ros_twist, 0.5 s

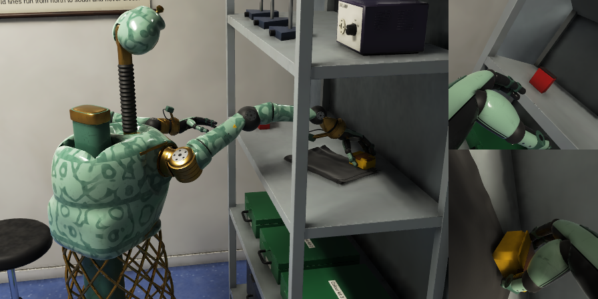R 509 -523 30, -9 -53 -85, 92 -36 13, 45, tips 13 10 105, 17 67 105, 3 68 105. L 500 51 36, 29 -94 -18, -96 -29 0, 69, tips 12 2 105, 17 -80 106, 3 -80 105. Camera -1054 -1148 665, 76 55 -34, 59 -81 -1

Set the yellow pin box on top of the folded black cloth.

right_twist: {linear: {x: 0.001, y: -0.001, z: -0.001}, angular: {x: 0.00, y: 0.00, z: 0.00}}
right_gripper: {position: 0.050}
right_thumb: {thumb_x: -0.002, thumb_y: -0.046, thumb_z: 0.006}
right_index: {index_x: 0.000, index_y: 0.031, index_z: 0.003}
right_middle: {middle_x: 0.000, middle_y: 0.020, middle_z: 0.003}
left_twist: {linear: {x: 0.000, y: 0.000, z: 0.000}, angular: {x: 0.00, y: 0.00, z: 0.00}}
left_gripper: {position: 0.070}
left_thumb: {thumb_x: 0.000, thumb_y: 0.000, thumb_z: 0.000}
left_index: {index_x: 0.000, index_y: 0.000, index_z: 0.000}
left_middle: {middle_x: 0.000, middle_y: 0.000, middle_z: 0.000}
